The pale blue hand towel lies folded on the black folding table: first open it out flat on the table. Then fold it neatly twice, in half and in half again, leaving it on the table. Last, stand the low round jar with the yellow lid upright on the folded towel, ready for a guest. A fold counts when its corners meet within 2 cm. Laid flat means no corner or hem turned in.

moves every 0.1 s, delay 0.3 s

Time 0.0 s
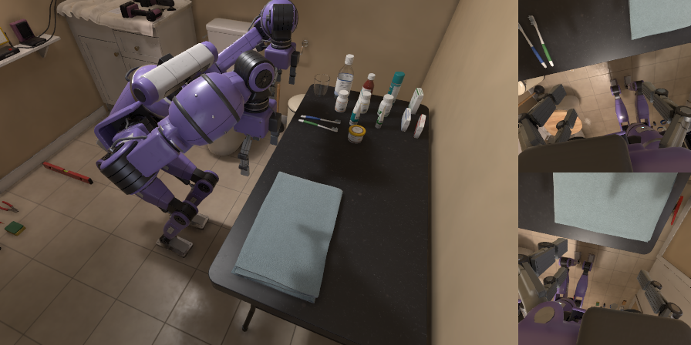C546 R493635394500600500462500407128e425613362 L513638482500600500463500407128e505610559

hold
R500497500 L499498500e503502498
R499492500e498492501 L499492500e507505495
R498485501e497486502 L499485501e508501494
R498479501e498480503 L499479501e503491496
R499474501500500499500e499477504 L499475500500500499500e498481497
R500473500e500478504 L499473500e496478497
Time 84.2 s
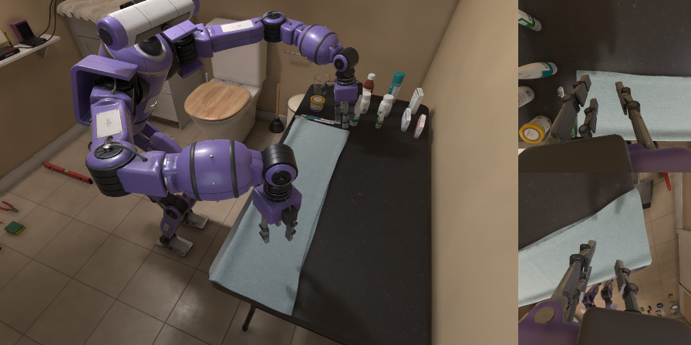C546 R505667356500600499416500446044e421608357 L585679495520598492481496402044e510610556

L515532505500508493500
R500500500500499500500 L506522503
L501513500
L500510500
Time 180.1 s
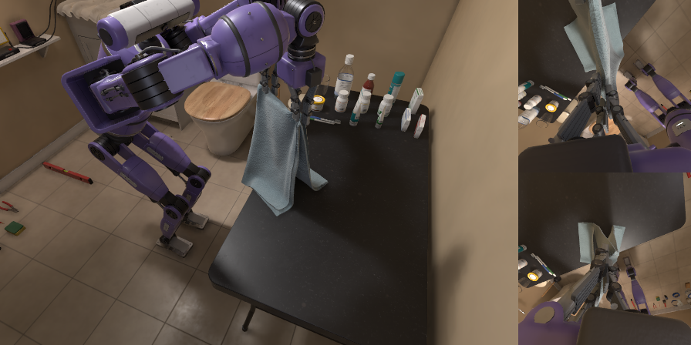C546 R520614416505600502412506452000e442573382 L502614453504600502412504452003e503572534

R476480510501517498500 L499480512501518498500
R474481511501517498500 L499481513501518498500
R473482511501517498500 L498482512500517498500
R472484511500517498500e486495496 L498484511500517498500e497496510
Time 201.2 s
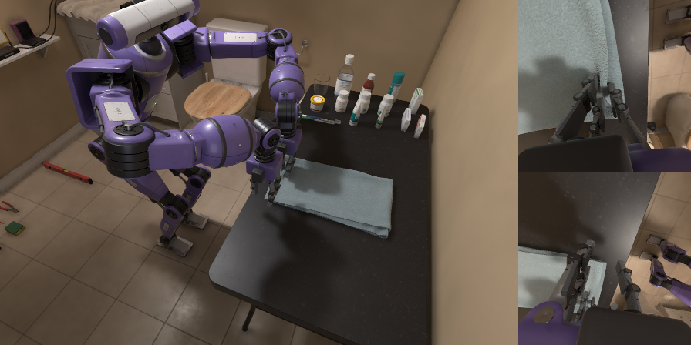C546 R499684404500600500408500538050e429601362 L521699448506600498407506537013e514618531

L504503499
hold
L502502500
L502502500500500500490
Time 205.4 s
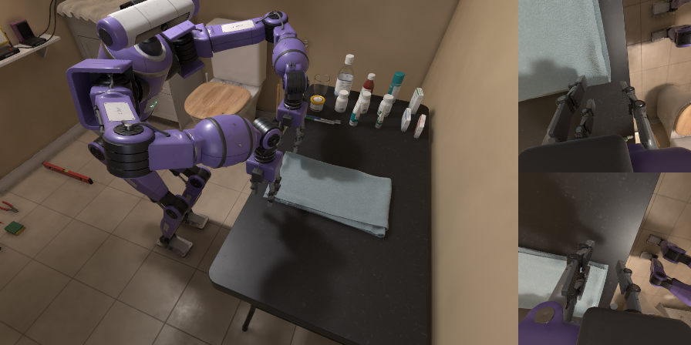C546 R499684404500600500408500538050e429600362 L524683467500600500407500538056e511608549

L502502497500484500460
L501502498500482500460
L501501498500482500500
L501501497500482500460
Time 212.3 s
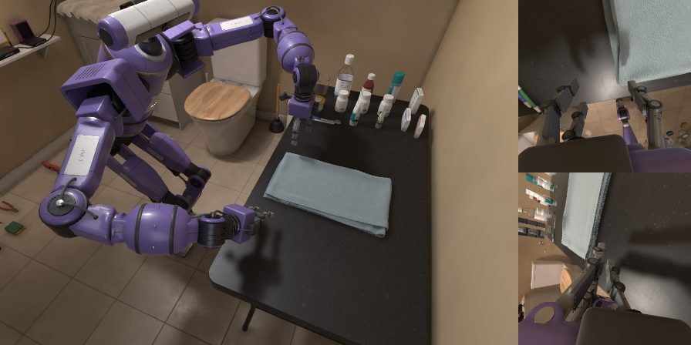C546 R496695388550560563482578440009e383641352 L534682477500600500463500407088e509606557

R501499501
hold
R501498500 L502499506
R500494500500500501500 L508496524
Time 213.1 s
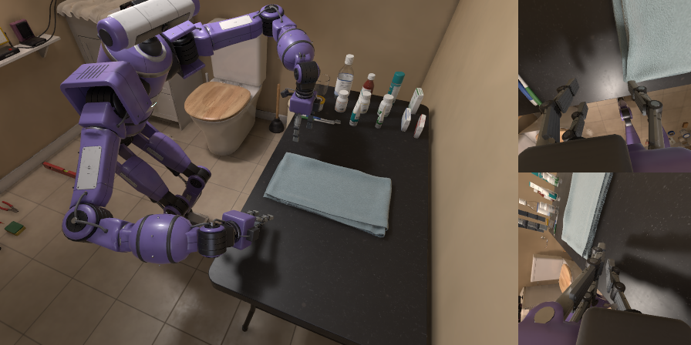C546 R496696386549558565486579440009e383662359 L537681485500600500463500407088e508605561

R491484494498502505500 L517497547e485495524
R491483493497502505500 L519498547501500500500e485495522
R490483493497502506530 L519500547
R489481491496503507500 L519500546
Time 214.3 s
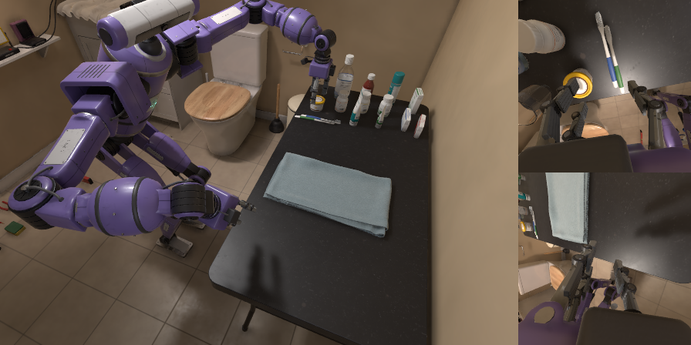C546 R479670374535583544456556430039e374629351 L562680547499600500462500407088e490603589

hold
hold
R500500500
hold
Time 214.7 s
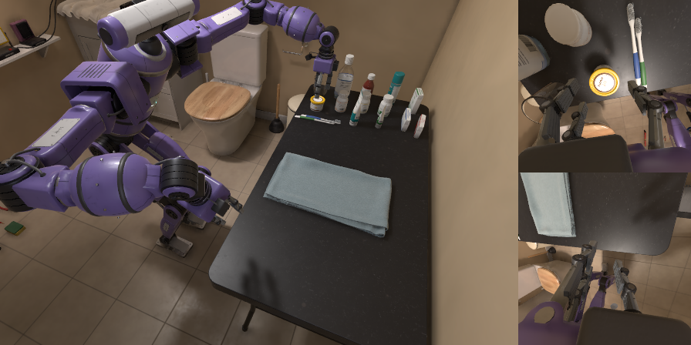C546 R472662368526591533445542427039e372614351 L567683560499600500462500407088e490604589

L500506500
L500524499499500500500
L500537499
L500534500
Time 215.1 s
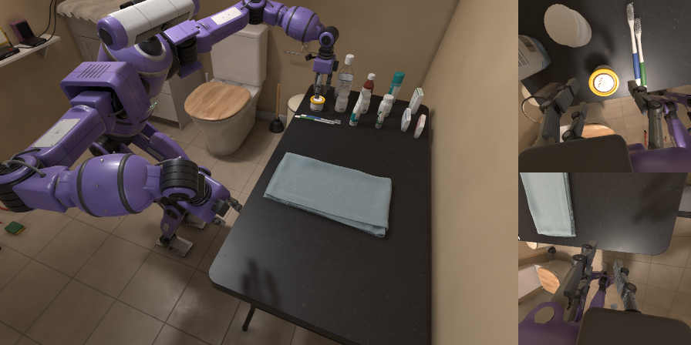C546 R472662368525591534446542427039e372614351 L567683560500600500462500407088e490604589

L500522501
L499510500
L500502500
hold
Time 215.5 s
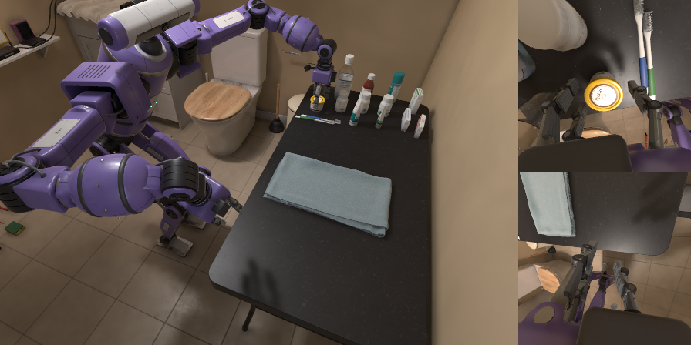C546 R472662368525591534446542427039e372614351 L567696559499600500462499407088e492608588

L500500501500500500462
hold
hold
hold
hold
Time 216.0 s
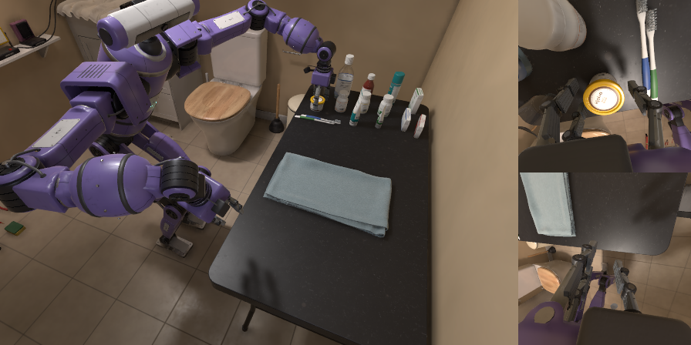C546 R472662368525591534446542427039e372614351 L567698559500600500462500407088e492609588

hold
hold
hold
hold
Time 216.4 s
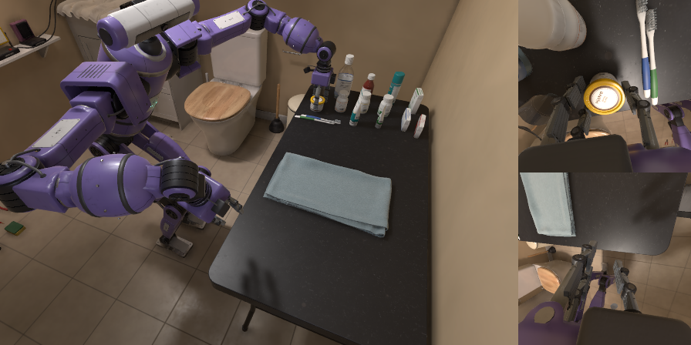C546 R472662368525591534446542427039e372614351 L567698559500600500462500407065e492609588

hold
L500486498
L498473495
L495468483
L491471468e500488497
L489477459501500500500
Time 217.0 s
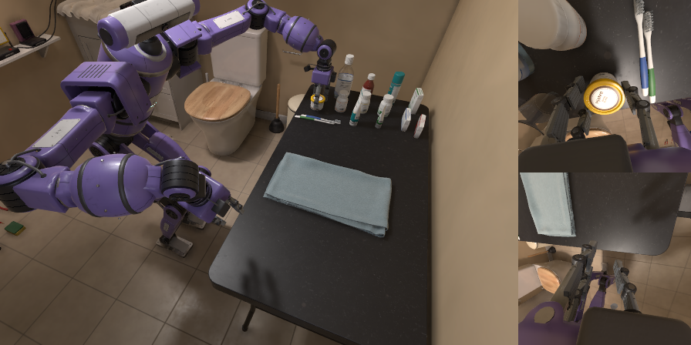C546 R472662368525591534446542427039e372614351 L567694559500600500462500407065e492608588

L488484454
L487490452
L488492451
L489495450e513500482
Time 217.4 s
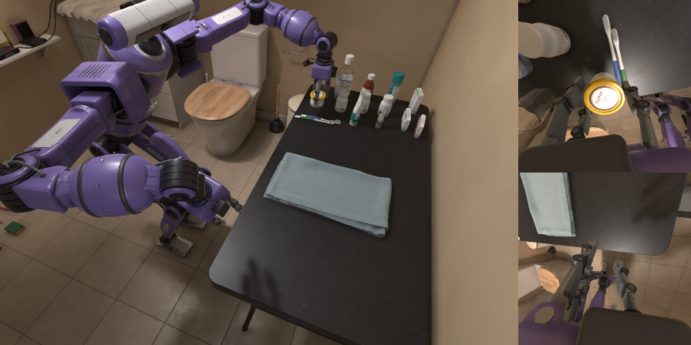C546 R472662368525591534446542427039e372614351 L563682544500600501463501407065e492604588

L490497449e515500478
L491499450e516501475
L493500450e516502473
L494500450499500500500e516503471
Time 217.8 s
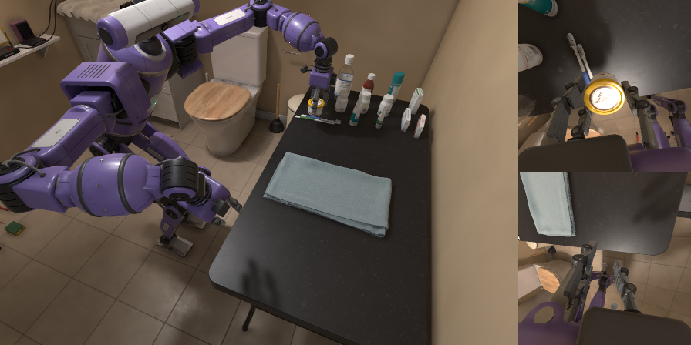C546 R472662368525591533446542427039e372614351 L558680522500600501462501407065e497604581

L495500449e516504467
L497499449e515503464
L498499449
L498499449
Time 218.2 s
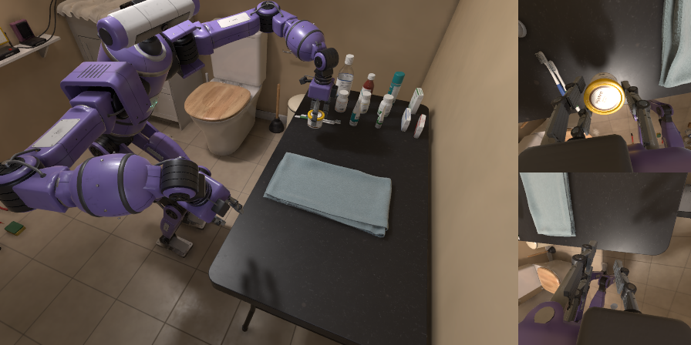C546 R472662368525591533446542427039e372614351 L555680500500600500463500407065e504605569

L498500450
L499499450
L499499449e506502455
L499500449e504501452
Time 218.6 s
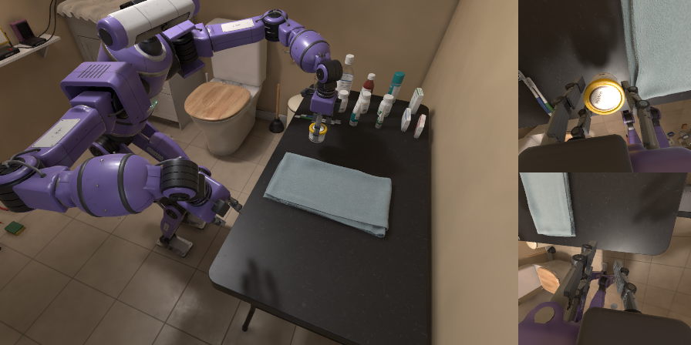C546 R472662368525591533446542427039e372614351 L554680477500600500463500407065e511607551

L498500449e501503452
L497502450e499506450
L498505450e495508451
L498514453e492512452
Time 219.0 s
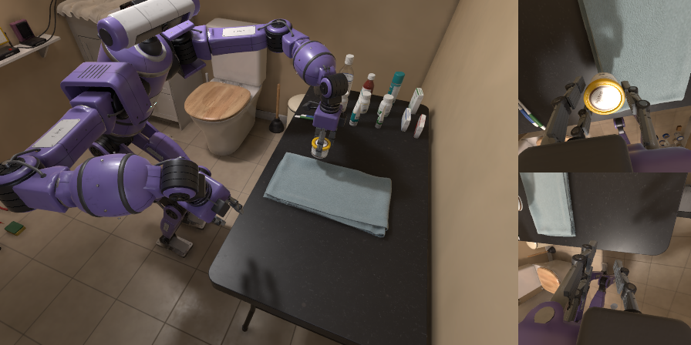C546 R472662368525591533446542427039e372614351 L553680454499600500463500407065e514609531

L498520458
L499520475
L500517492
L501513500
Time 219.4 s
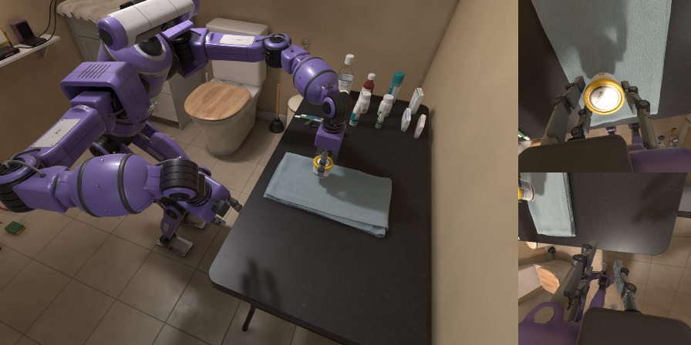C546 R472662368525591533446542427039e372614351 L552684433499600500463500407065e512613508

L500510501
L500505500
hold
L500500501
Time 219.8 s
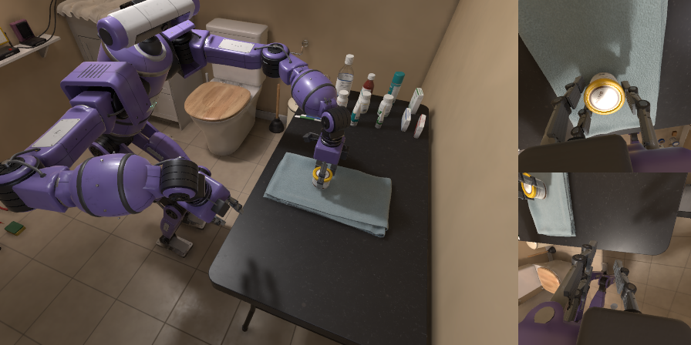C546 R472662368525591533446542427039e372614351 L552691428500600500462500407065e510618500

hold
hold
hold
L500501500
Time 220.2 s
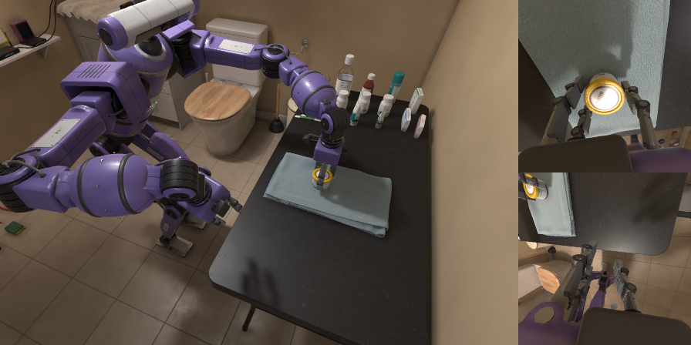C546 R472662368525591534446542427039e372614351 L552692428500600500462500407065e510619500

L500502500501500500500
hold
L500500500500500500529
hold
hold
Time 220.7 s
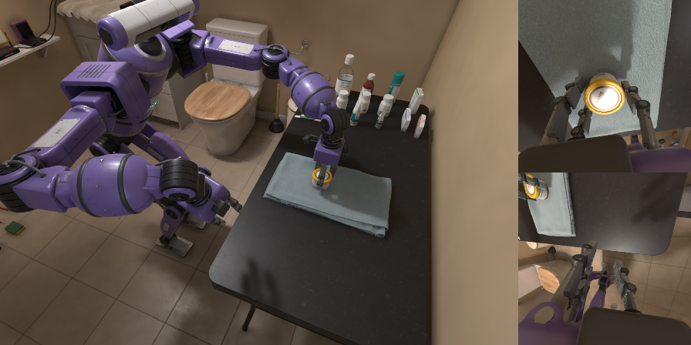C546 R472662368525591534446542427039e372614351 L552693428500600501463500407065e510619500

hold
hold
hold
hold
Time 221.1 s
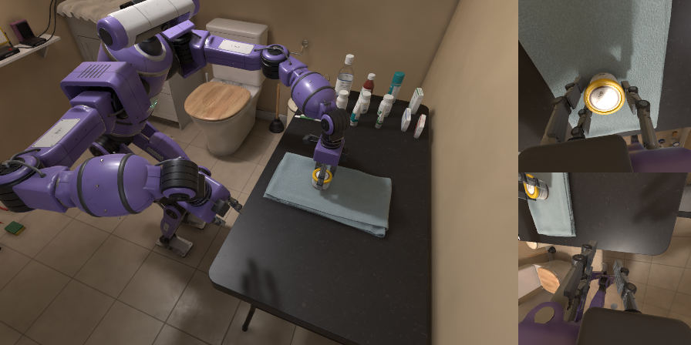C546 R472662368525591534446542427039e372614351 L552693428500600500463500407067e510619500

hold
hold
hold
L500487500
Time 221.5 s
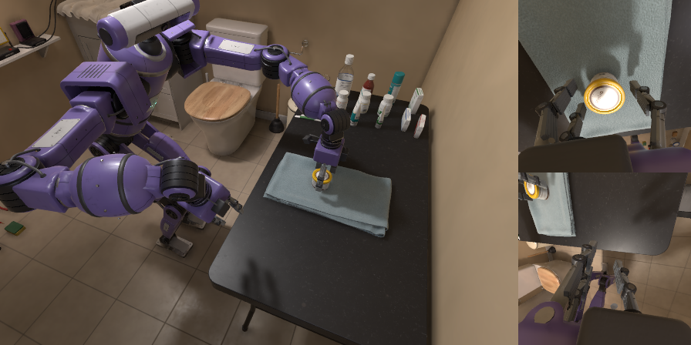C546 R472662368525591534446542427039e372614351 L552693428500600500463500407094e510619500

L500474500
L500468500
L499469501e500481503
L496465507
L493461516
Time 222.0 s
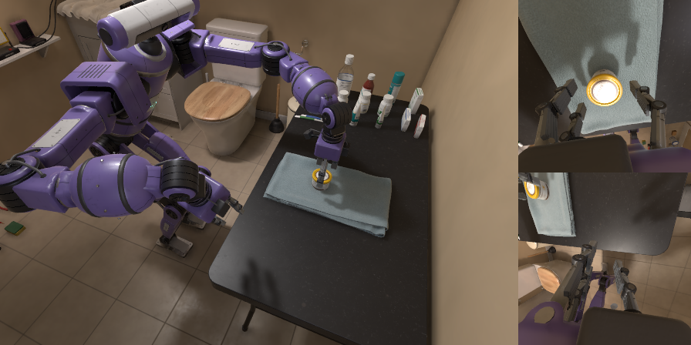C546 R472662368525591534446542427039e372614351 L552685428500600500463500407094e510616501

L488464526
L484471534
L483478538e504483547
Re500500500 L482483540e501484547
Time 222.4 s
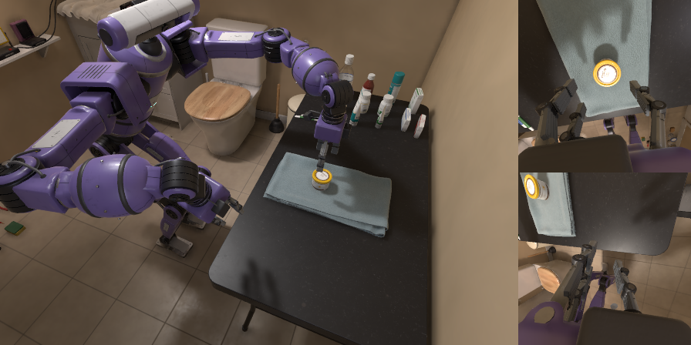C546 R472662368525591534446542427039e372614351 L550670433501600500463500407094e511607506

L480487542
R500500500 L479490544
L479494544
L481497541
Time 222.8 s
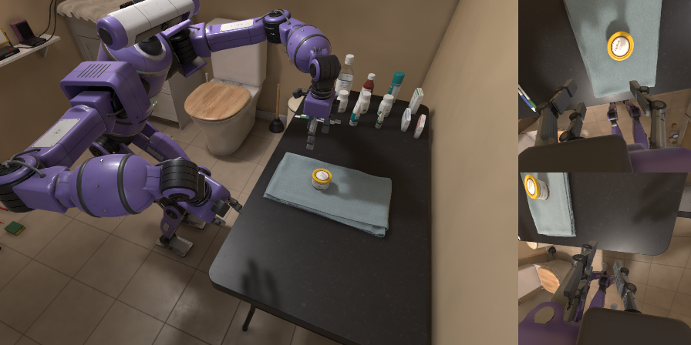C546 R472662368525591534446542427039e372614351 L542660450501600500463500407094e513599527

L488499525
L496500508
hold
hold
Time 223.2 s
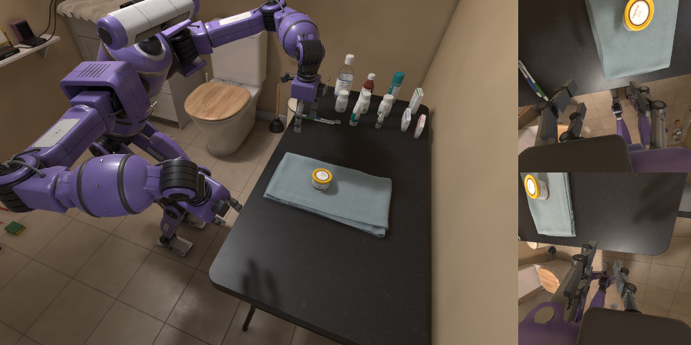C546 R472662368526591534446542427039e372614351 L533657468501600500463500407094e510597548

hold
hold
hold
hold
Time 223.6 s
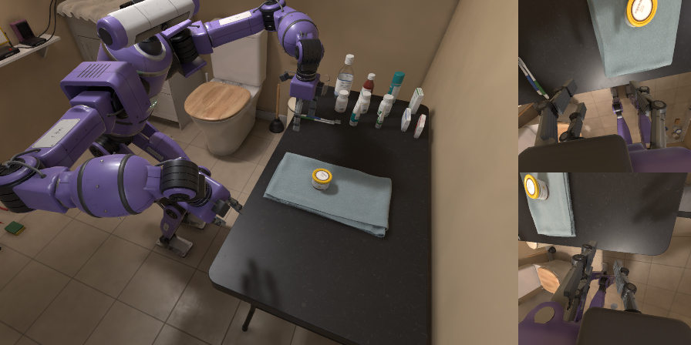C546 R472662368525591534446542427039e372614351 L533657468500600500463500407094e510597550

hold
hold
hold
L500500500
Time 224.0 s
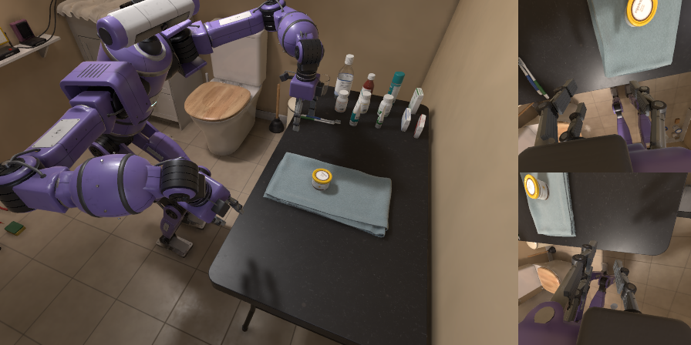C546 R472662368525591534446542427039e372614351 L533658468500600500463500407094e510597549

hold
hold
hold
hold
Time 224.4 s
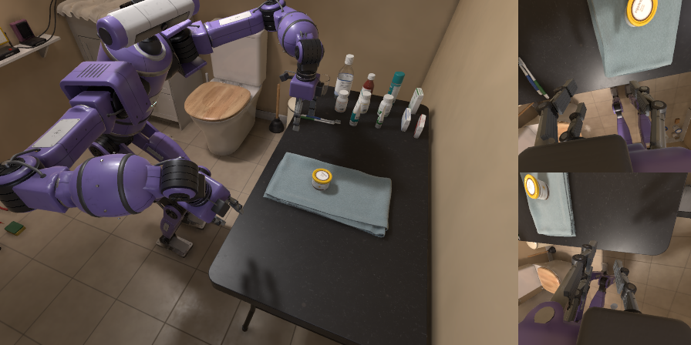C546 R472662368525591534446542427039e372614351 L533658468500600500463500407094e510597549

done
